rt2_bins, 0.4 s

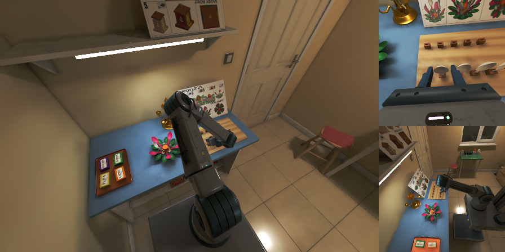R 479 -262 878, 68 2 -73, 3 -100 0, 45. Base. Camera -3 117 1628, 63 -28 -72, -41 -91 0

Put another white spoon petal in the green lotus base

0 130 128 126 128 128 128 255 128 128 128
